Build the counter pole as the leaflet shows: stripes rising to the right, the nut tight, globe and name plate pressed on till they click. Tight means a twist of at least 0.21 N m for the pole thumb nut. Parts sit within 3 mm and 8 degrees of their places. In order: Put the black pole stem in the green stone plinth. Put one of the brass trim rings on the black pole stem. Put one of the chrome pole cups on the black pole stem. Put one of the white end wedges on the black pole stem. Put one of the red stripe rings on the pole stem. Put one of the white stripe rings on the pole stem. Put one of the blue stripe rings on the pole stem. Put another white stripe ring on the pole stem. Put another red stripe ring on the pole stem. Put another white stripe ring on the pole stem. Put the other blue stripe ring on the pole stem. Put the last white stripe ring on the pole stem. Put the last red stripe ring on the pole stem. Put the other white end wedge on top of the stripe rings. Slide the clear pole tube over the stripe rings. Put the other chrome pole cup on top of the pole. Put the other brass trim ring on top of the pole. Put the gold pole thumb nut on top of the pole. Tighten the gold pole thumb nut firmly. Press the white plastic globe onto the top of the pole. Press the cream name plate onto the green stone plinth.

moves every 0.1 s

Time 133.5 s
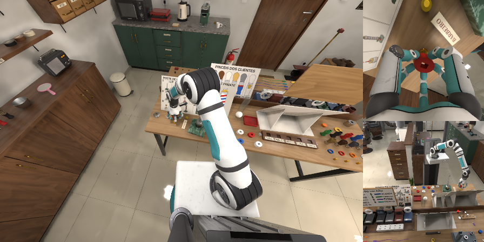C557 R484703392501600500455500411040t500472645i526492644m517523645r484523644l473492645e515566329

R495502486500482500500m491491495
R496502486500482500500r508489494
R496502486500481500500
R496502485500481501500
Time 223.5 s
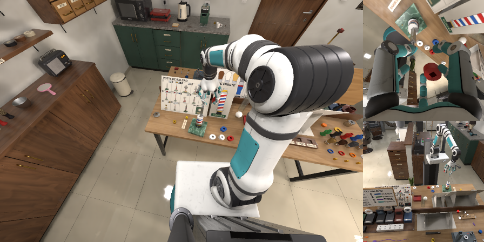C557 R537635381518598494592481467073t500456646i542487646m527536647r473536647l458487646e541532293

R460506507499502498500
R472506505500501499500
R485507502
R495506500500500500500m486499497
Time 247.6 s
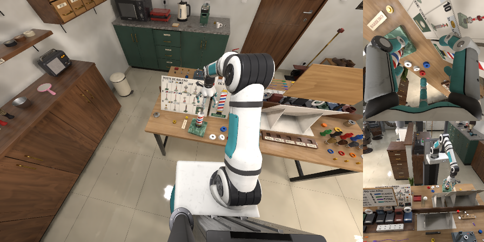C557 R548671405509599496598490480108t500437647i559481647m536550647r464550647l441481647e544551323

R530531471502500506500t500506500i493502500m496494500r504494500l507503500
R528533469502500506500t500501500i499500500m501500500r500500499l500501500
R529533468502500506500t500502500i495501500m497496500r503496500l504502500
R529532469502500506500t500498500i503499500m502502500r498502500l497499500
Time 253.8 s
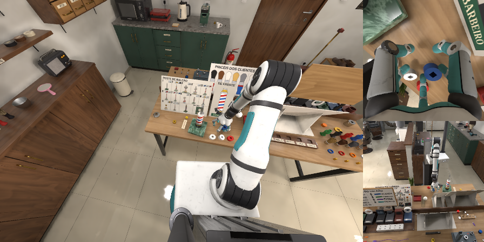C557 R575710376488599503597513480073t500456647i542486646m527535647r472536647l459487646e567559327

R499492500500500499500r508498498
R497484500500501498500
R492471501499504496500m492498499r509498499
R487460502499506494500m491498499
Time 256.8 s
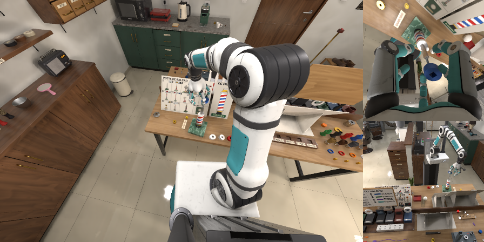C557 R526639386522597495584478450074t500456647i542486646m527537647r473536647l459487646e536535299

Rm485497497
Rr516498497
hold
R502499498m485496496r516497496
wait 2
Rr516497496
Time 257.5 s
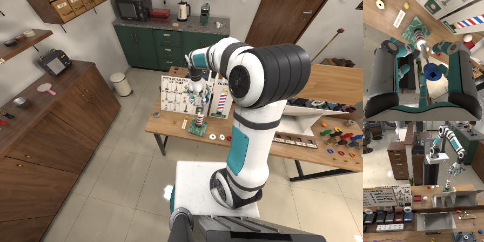C557 R526639385522597495584478450073t500456647i542486646m527536646r473536647l459487646e536535299

Rm484497497
R500502499
R499506500499500500500r517497497
R499513500
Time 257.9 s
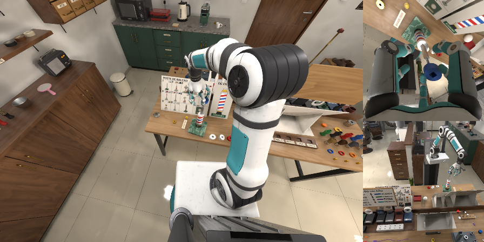C557 R525641386522597494584478451073t500456647i542486646m527536647r473536646l459487646e536536300

R499518500499500500500m483496496
R500522499499500500500r517497496
R501524499
R501526499
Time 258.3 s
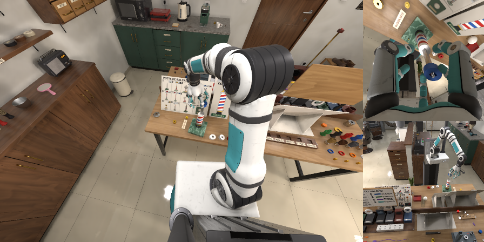C557 R525650386522597492584477451073t500456647i542486646m527536647r473536647l459487646e534538305

R501528499m482496496
R501531498
R502533498r518497496
R501530498
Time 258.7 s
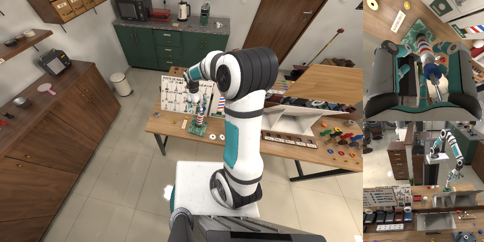C557 R525664385522597492584477451072t500456647i542486646m527535646r473536647l459487646e533542311

R501524499
R501515499m482496496
R501508499t500498500i502500500m483498497r517499496l498499500
R498503500t500495500i505499500m485502497r515502496l495498500
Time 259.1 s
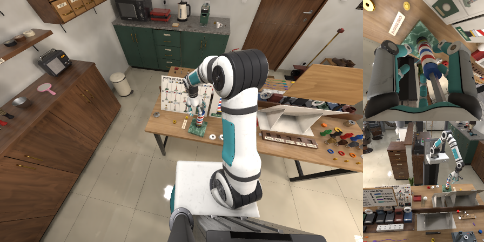C557 R525672385522597493584477451073t500456647i542486646m527535646r473536647l458486646e532545314

R495502502t500491500i508497500m487506498r512506497l491497500
R494501503t500490500i510496500m490509498r509510498l490497500
R495501503t500489500i511496500m493511498r506511498l489497500
R496500502m495509499r505509499
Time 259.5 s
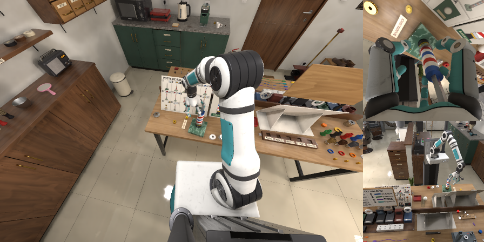C557 R522673387522597493584477451092t500445647i552483646m527546646r472546646l448483646e530546316

R497499501t500501500i501500500m492504499r508503499l499500500
R499499500t500499500i501500500m494504499r505502500l499499500
Rt500496500i504499500m497505499r501503500l496499500
Rt500492500i507498500m501507499r498506500l493498500
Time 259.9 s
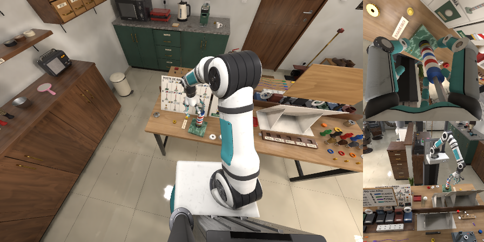C557 R521673388522597493584477451102t500441647i556482646m527552646r472552646l444482646e530547316

R501499499m502507500r497506500l494498500
Rm504505500r496504500
Rm504502501r494500501
Rm507496501r493497501
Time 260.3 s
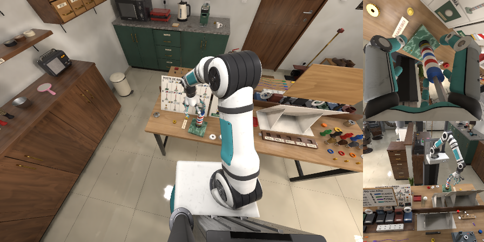C557 R521673388522597493584477451115t500435647i561480646m531559646r467557646l439480646e530547316

Rt500499500i501500500m507495501l499499500
Rt500495500i505499500m508498500r495500500l495498500
Rm505501500
Rr497502500
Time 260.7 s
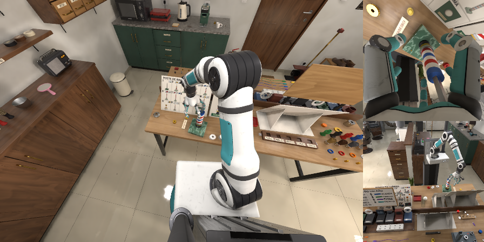C557 R521673388522597493584477451120t500432647i565479647m540555647r461555647l435479647e530547316

Ri501499500
hold
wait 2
R497495502
R491490505
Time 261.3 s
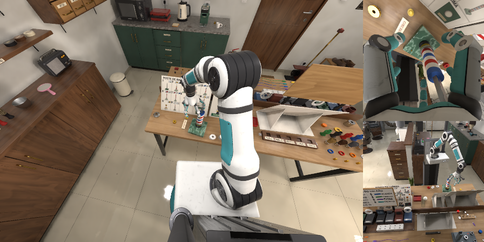C557 R520671388522597493584477451123t500431647i566479647m540556647r459556647l434478646e530547316

R483484507
R478480508t500502500i499501500m499499500r501499500l502501500
R476482499500502501500t500504500i496501500m498497500r502497500l504502500
R477489486500504502500t500508500i491503500m495492500r505493500l509503500
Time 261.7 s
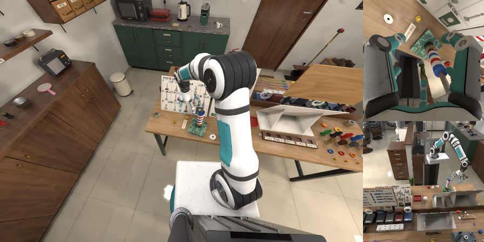C557 R511665389521597492583478449118t500433647i564479646m539554647r460555647l437479646e527547315

R479497469501506502500t500502500i498501500m499498500r501499500l502501500
R482503457502508503500t500502500i497501500m498497500r502498500l503501500
R486508453502509503500i498501500m498498500r502497500l502501500
R494510455501509503500t500503500i495501500m497496500l505501500
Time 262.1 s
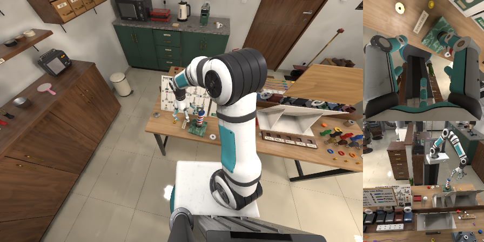C557 R503667373517598493578482439109t500436647i559481646m536550647r463551647l441481646e526541307

R508513459501509503500t500503500i495502500m497496500r502496500l505502500
R523514463501509503500t500505500i495502500m497496500r503496500l505502500
R535516466501510503500t500507500i495502500m497496500r503496500l505502500
R540517468501509503500t500505500i495501500m497496500r503496500l505501500
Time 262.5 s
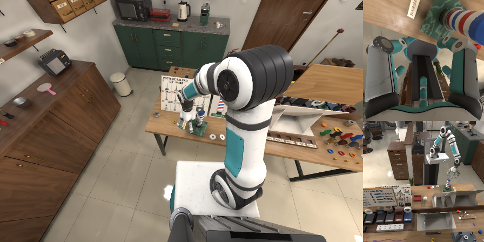C557 R513674357512599493569487429098t500443647i553483646m533546647r466546647l447483646e531536299

R542517468502509503500t500505500i495501500m497496500r503496500l505501500
R541516469502509503500t500506500i495501500m497496500r504495500l505501500
R541517470502509502500i495502500m497496500l505502500
R541519475502509502500t500506500i495502500m497496500r503496500l505502500
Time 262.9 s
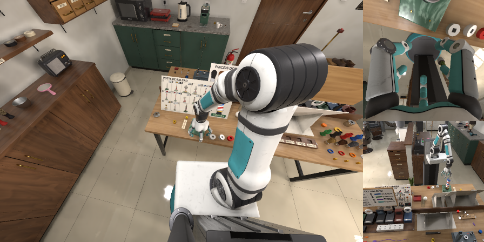C557 R530682345507600494559492420086t500449647i548484647m530541647r470542647l452484647e538533295

R539521487502509502500t500505500i495502500m497496500r503496500l505502500
R538524499502509502500t500505500i495502500m497496500r503496500l505502500
R537527512502509502500t500505500i495502500m497496500r503496500l505501500
R536529521503509501500t500505500i495501500m497496500r503495500l505501500
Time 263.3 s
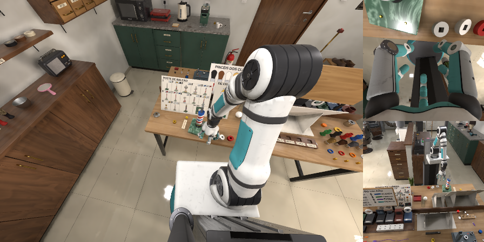C557 R546693346502600497548496412074t500455647i542487647m527537647r473537647l458486647e544537304

R535529524503508501500t500506500i495501500m497496500r503495500l505501500
R532528523503508501500t500506500i495501500m497496500r503495500l505502500
R525525518502506501500t500502500i499501500m499498500r501498500l501501500
R517520512502504501500t500504499i494502499m496495499r504495499l505502499
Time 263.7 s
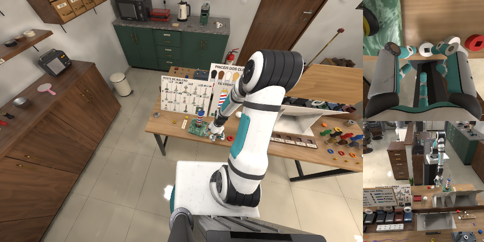C557 R558704355500600499539499408064t500461647i538488647m524533647r476533647l462488647e552546317

R509513506t500501500i499501500m499499500r501499500l501500500
R504508501t500502499i498501499m498498499r502498499l502501499
R501503499t500499500i501500500m500500501r500501500l500500501
Rr500501500
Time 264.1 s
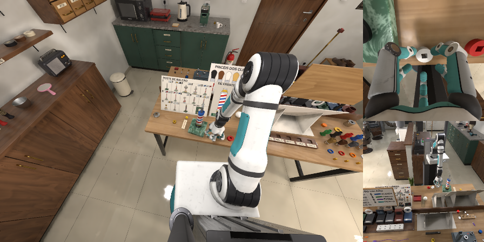C557 R559708356500600500538500407060t500462646i536489646m522531647r478531646l464488647e555549321

Rr500500501
hold
Rm500500499
hold
Rr500500499
hold
R500500499
R500504499500501500500
R500510499
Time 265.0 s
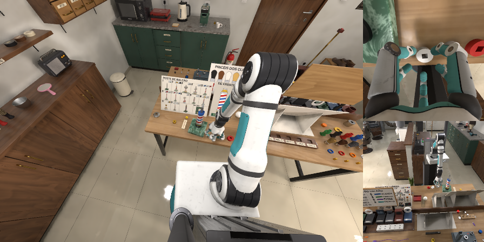C557 R559708356500600500537500407060t500462646i536488646m522531646r478531646l464488647e554550322

R501517500
R501520500
R501517500500500499500
R500511499
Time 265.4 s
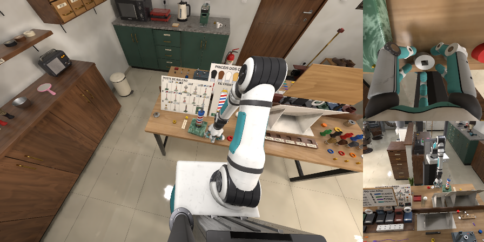C557 R559716356500600500537500407060t500462646i536488646m522531646r478531646l464488647e555556327

hold
hold
Rt500503500i498501500m499498500r501498500l503501499
Rt500504500i496501500m498496500r502497500l503501499
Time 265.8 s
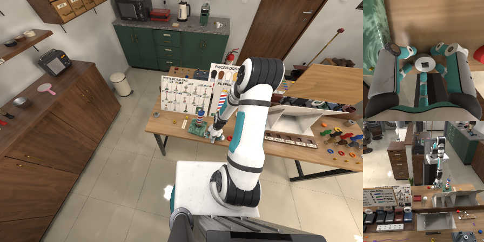C557 R559717357501600500537500407058t500463646i535489646m522530646r478530646l465489646e555557328

Rt500504500l503501499
Rt500503499i496501499m497496499r503496499l505502499
Rt500507497i490503496m493491496r507491496l512504496
Rt500512495i484505493m490486493r510486493l518506493
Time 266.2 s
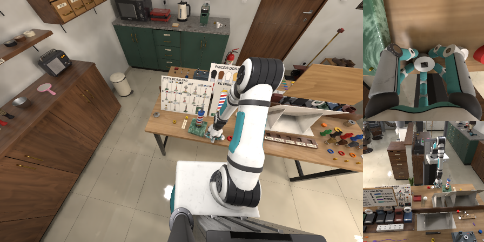C557 R559717357501600500537500407043t500470644i528491644m517524644r483523644l472491644e555557328

Rt500498502i502499502m501502502r499502502l498499502
Rt500495502i504499502m502503502r497504502l497499501
Rt500500501i497502499m498497499r501498500l504501499
Rt500509497i487505495m491488495r508489495l514504495
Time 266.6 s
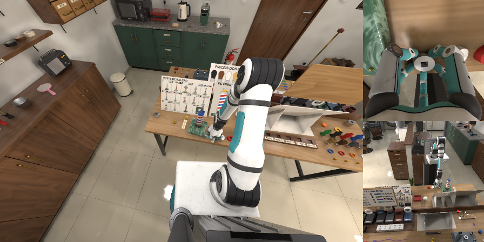C557 R559717357501600500537500407044t500469646i529491645m517524645r483523645l472491645e555557328

Rt500513495i483506493m489486493r510486493l517505493
Ri485505494
Rt500508496l515506493
Rm492488494
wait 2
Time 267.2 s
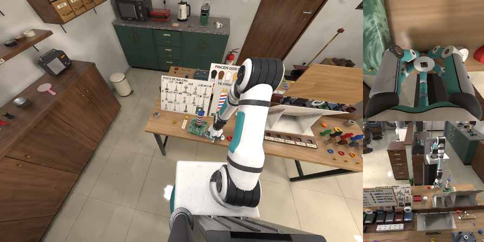C557 R559717357501600500537500407039t500471645i527491645m516523645r484521644l473491645e555557328

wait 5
R500497499
R500493499
R500489499
R501487499
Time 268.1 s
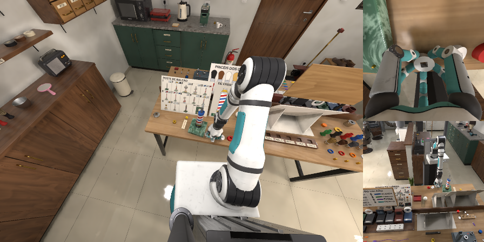C557 R559715356501600500537500407039t500471645i527491645m516523645r484521644l473491645e555555326

R501487499
R501491499
R500495499
hold
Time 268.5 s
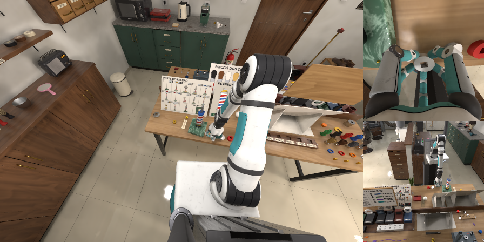C557 R559711356501600500537500407039t500471645i527491645m516523645r484521644l473491645e554552324

hold
hold
Rm493487494r508490495
hold
R500500500
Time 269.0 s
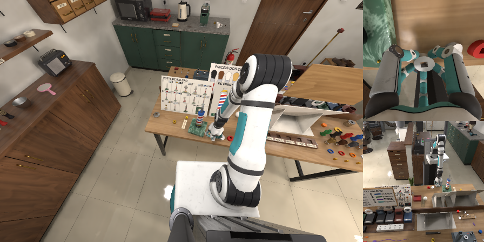C557 R559711356501600500537500407039t500471645i527491645m517522645r485521644l473491645e554552324

hold
hold
hold
R504496502500501500500
R509493507500502500500
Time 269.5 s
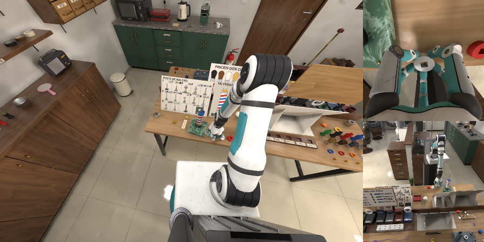C557 R560710358501600500536500407039t500471645i527491645m517522645r485521645l473491645e554552324

R518492515500504501500
R526492523500507501500
R532493529500509500500
R535494532500509499500
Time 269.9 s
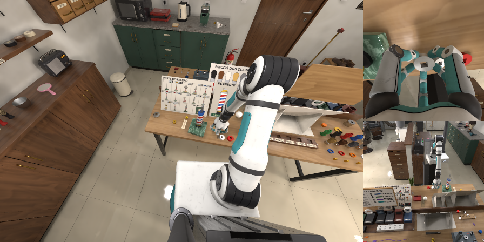C557 R571708368500600500526500403039t500471645i527491645m517522645r485521645l473491645e560553324

R534495530500509500500t500507497i486506493m491488493
R531497527500508500500
R522502519501506499500
R513506512501504499500
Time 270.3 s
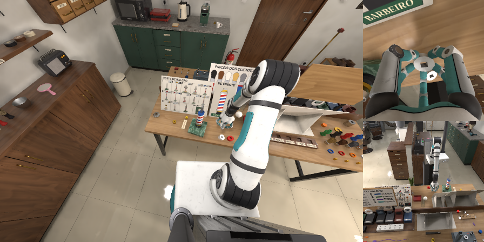C557 R582708379500600500516500401039t500471645i527491645m516522645r485521645l473491645e565558327

R506506505
R502505500
R500502499
hold
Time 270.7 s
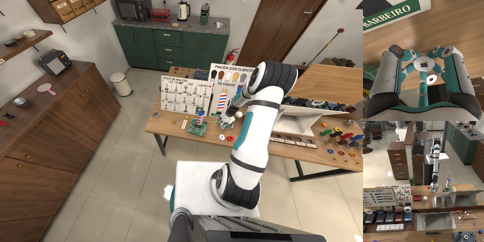C557 R583710379501600500515500401039t500471645i527491645m516522645r485521645l473491645e567560328

hold
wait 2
R501502499500501501500r508490494l516505492
R502506499500501502500
R502511498500501503500
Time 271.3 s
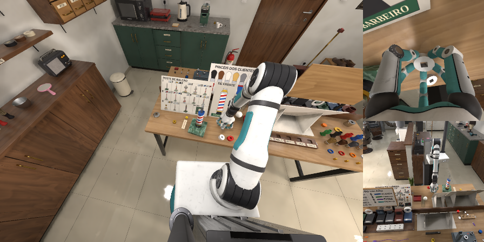C557 R584712379499600500514500401039t500471645i527491645m516522645r485521645l473491645e568561329

R502514497501501503500
R502513498501501503500
R501511498
R501507499500501501500
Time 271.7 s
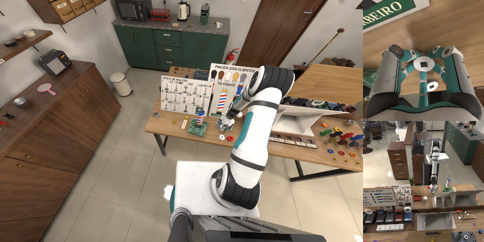C557 R584717379495600500513501401039t500471645i527491645m516522645r485521644l473491645e570565331

R500504499
hold
Rt500505499i490505496m495490496r506492496l512504495
Rt500502500i496502499m498497499r502497499l504502499
Rt500500499i500500501m500501500r500501500l499500500
Rt500499500i501500500
Rm501501500r500501500
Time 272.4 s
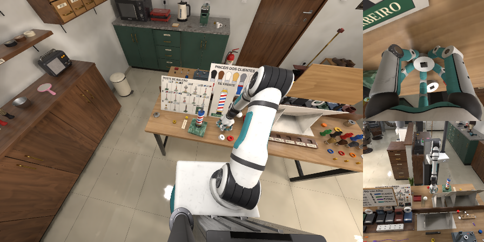C557 R584717379495600501512501401042t500470645i528491644m516524645r483522645l471490646e570566332

Rt500499500i502499500l500500499
R500501498t500497500i504499501m502502501r499502500l498499500
Rt500495500i505498501m504504501r498504500l496498500
Rt500497500i506498501m504505501
Rt500499500i506498501m504505501r499502500
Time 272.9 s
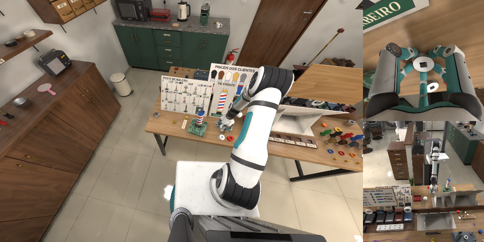C557 R584718379495600501512501401048t500465645i530490644m517525644r482525645l468489645e570566332

Ri506498501m504505501l499500500
Ri506498501
Rm503504501l500501500
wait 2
R500495499m502503502l501500500
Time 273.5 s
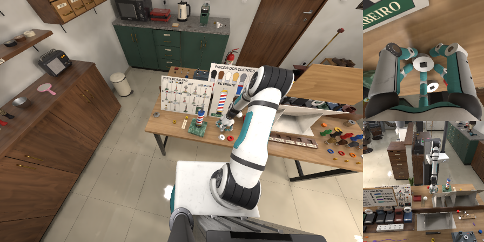C557 R584717379495600501512501401051t500466645i534489644m520528644r481526645l467489645e570566332

R500489499500498500500t500498500i505498502m504506502r498502500l498499500
R499484500501495500500t500496501r496505501l496498501
R497482500501492500500i501500501m501502501l496499501
R496485502502488500500t500494501i503499501m502503501r495507501l493498501
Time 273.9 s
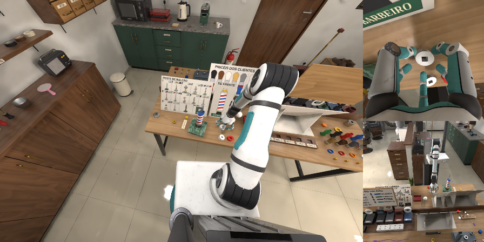C557 R583711379495600501521502402061t500462646i538488646m523533646r478530646l464488646e569562329

R495490503502484500500t500497501i501500501m501500501r498503501l497499501
R495494503502483500500t500494500i504499500m503503500r496505500l494498500
R494494503502483500500t500498500i501500500m501501500r499502500l498500500
R494494503503482501500t500495500i504499500m503504500r497504500l496499500
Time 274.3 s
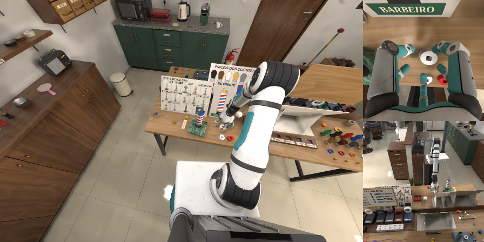C557 R581708381495600503545505411070t500457647i540487646m525535647r475535646l459487647e567560328

R494494503503482501500t500499500i502499500m501501500r499501500l499500500
R495494502502483500500t500496500i505498500m503504500r497504500l496498500
R494494502502483501500t500499500i502499500m501501500r499501500l498499500
R494494503502482501500t500496500i504499500m503504500r497504500l495498500
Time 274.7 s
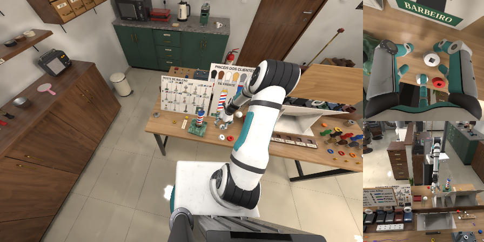C557 R578706382493600505566509426076t500454647i544485646m527537647r473537646l456486647e566558327

R495495503502482501500t500498500i501500500m501501500r499501500l498500500
R495495503502483501500t500495500i504499500m503504500r497504500l496499500
R495496502502485501500t500499500i502500500m501501500r499501500l499500500
R496499502502488501500t500496500i505498500m503504500r497504500l496498500
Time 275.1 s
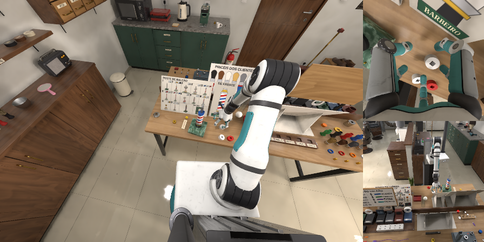C557 R576705384490599506582511444083t500450647i547485646m529540647r471540646l453485647e565557326

R497503501501491501500t500494500i507498500m504506500r496506500l493498500
R499505500t500490500i509497500m506508500r494508500l490497500
R500504499
R500502499501500500500i505498500
